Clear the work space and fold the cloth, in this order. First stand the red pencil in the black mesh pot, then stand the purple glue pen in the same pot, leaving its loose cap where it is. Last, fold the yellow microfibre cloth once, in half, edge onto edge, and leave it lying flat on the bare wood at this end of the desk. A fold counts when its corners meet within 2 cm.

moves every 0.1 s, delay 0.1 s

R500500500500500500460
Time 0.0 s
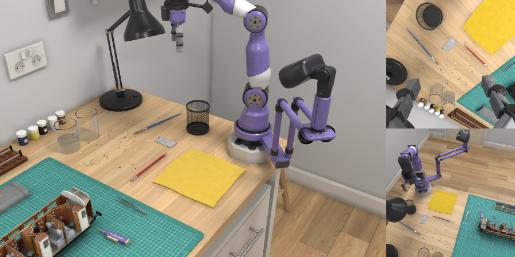C531 R486616560500600500519500402082

R498503500500503500460
R495507501500507501460
R491514501501514501500
R486521501501521502460
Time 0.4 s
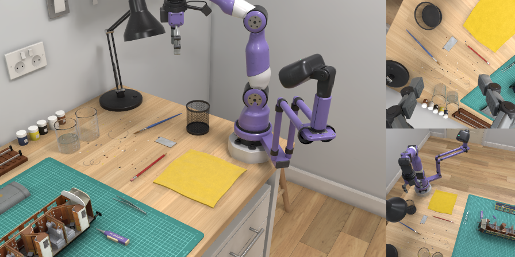C531 R484619560499600500511500401067

R483526500500526503471
R483528499499528503500
R486524499499524503500
R492516499499516502500
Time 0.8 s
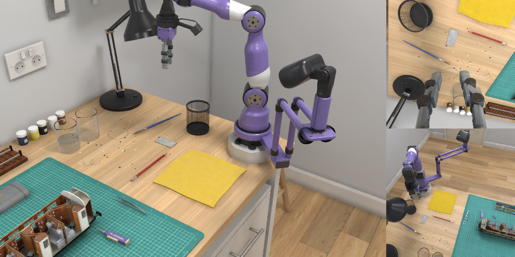C531 R477630560496600501473500404027

R495511498499511501500
R495510499499510501500
R495510499499509501500
R496509498499509501500
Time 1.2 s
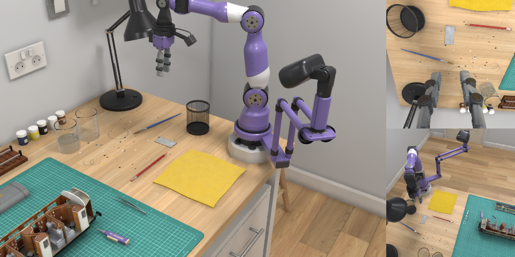C531 R475635560495600501456498410027

R495513497498513502500
R492522495496521502500
R491528492495527502500
R492530491494528502500
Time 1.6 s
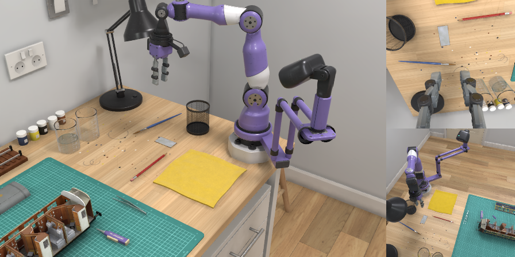C531 R472643558493600499434494425027

R494529490493528502500
R496528489492529502500
R497527488492529501500
R498526487491528500500
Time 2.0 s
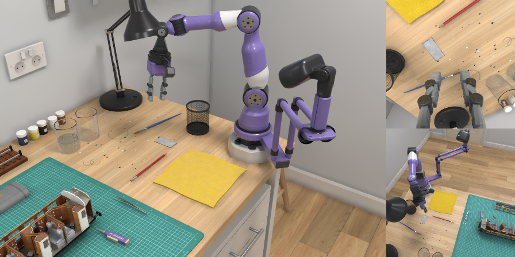C531 R469656553488599493409486460027

R500525486490528500500
R502524486490528499500
R503523485490527498500
R504521485489527497500
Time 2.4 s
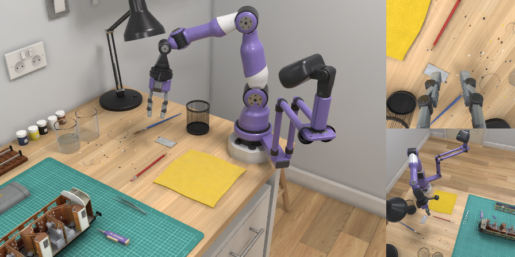C531 R470667547485598484401485504027

R505520485489527497500
R506519485489526496500
R506520487490523496500
R505523490492518497500
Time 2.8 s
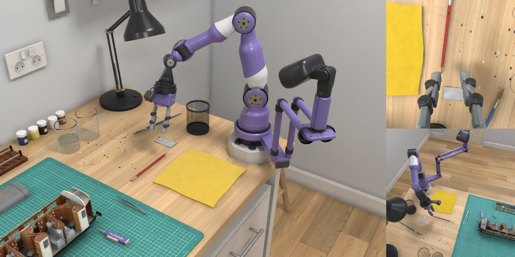C531 R472676541482595475410495544027

R503523494495511498500
R502518497498505499500
R501512499
hold
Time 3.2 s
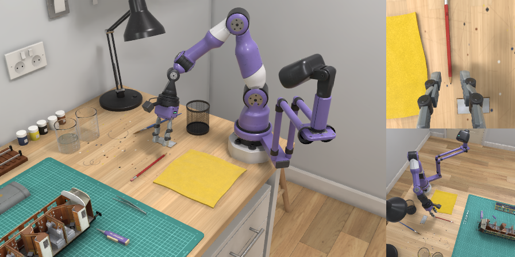C531 R473685538481594472418500557027

hold
hold
hold
R499506498
R497512496
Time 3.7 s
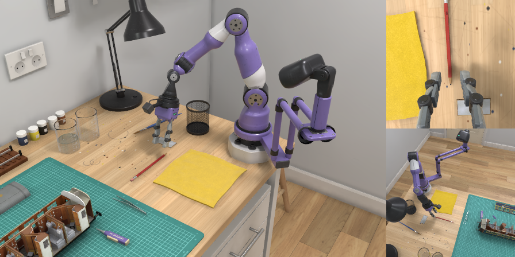C531 R473686538481594472417500556027

R496517494500499500500
R496520493
R497518494
R497513496
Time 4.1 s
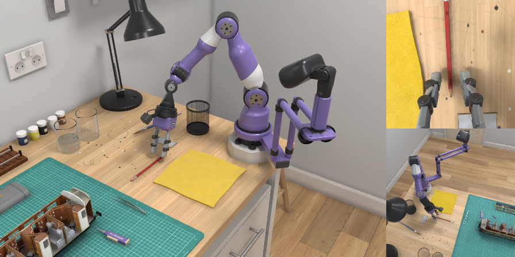C531 R471694535481594472417500556027

R498508497
R499505498
R500503499
R500501500
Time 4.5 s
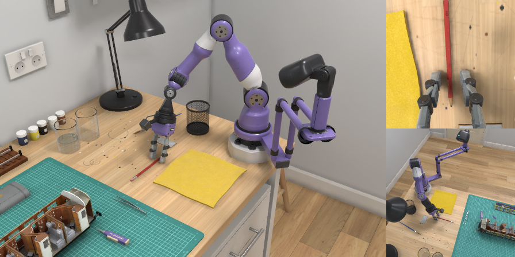C531 R470698534481594472417500556027

hold
R500501500500500500473
hold
hold
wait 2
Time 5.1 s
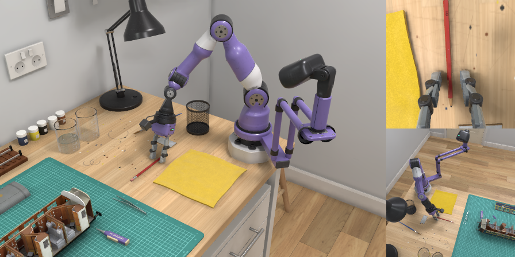C531 R470697534481594472417500556022

hold
hold
hold
R500495501
R500487503501499500500
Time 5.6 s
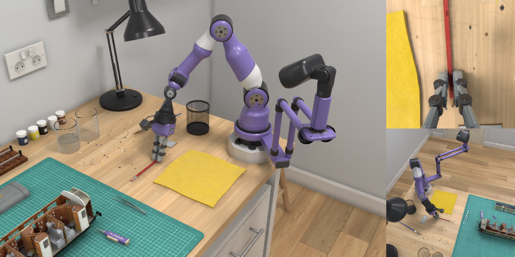C531 R471697534481594472417500556006

R499478513506498500500
R499471525511498500500
R501467536516498500500
R504464543519498499500
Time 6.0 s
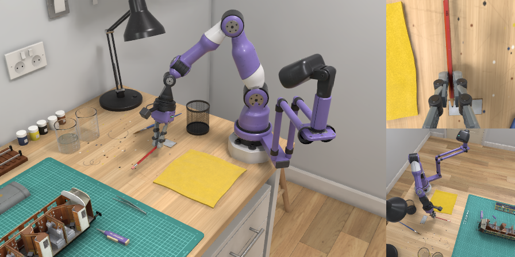C531 R470687542481597482416493553006

R509461544519499497500
R514458542517502496500
R521456536514504496500
R526455530511506496500
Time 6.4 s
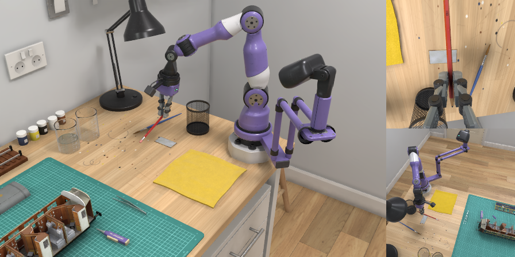C531 R475669560484598507415483550006

R532456522506507495500
R536459517503509495500
R539469519501513494500
R541481524500517492500
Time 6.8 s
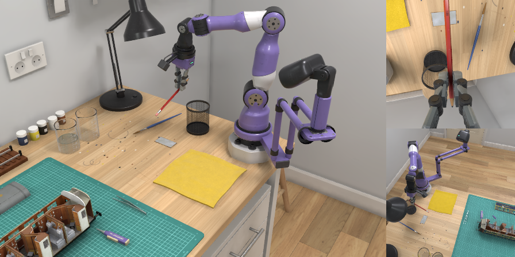C531 R490650570491598516421483559006

R544495530500521490500
R547505533500524489500
R549509530500526488500
R548508524499525488500
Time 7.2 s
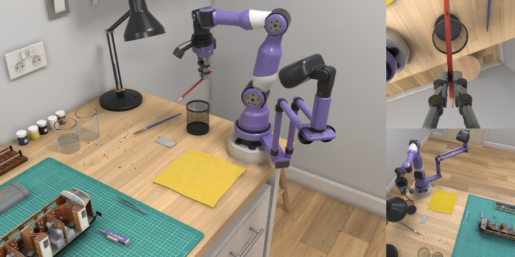C531 R509648583509599514442494581006

R538506516499519490500
R526504508500512493500
R513502503500506496500
R504501501
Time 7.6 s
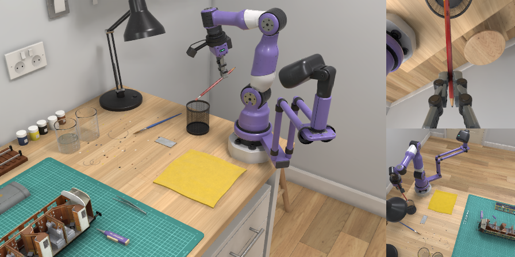C531 R524650589523597509463500593006

hold
hold
R498509500501500499500
R494519499501500498500
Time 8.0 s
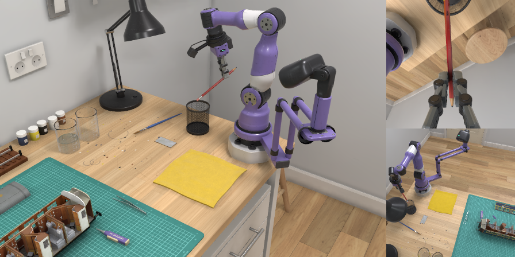C531 R524651589524597509464501593006

R487522496503500493500
R481521493505500488500
R478520491507500485500
R478519491507500484500
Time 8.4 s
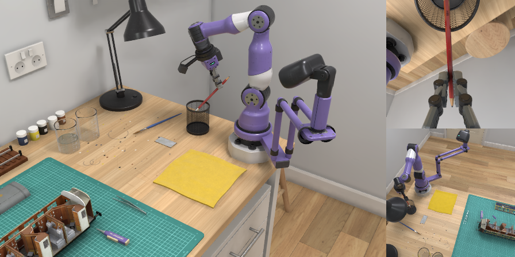C531 R518661587538591514464500593006

R480519493506500486500
R484518495504500489500
R489514496502500493500
R494509497501500496500
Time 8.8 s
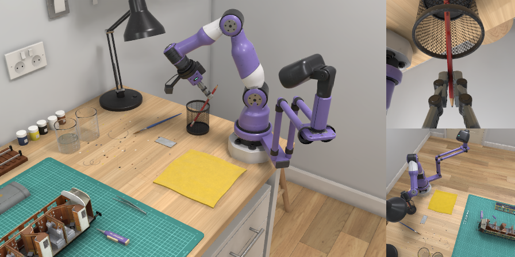C531 R510669584556580521464500593006

R497505499501500498500
hold
hold
hold
R500500500500500500515
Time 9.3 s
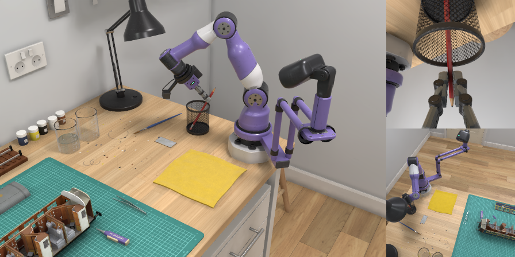C531 R509671583558579522464500593006

hold
hold
hold
hold
hold
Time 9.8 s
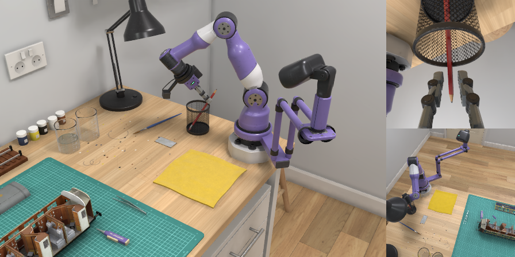C531 R509671583558579522464500593022

hold
hold
R498495499499500503500
R494490497497499506500
R491486496496497510500
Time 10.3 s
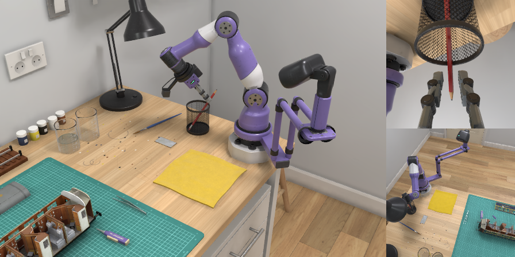C531 R508669583555581521464500593021

R489483495495494512497
R491487493494487510500
R493493492494479507500
R495498490495473506500
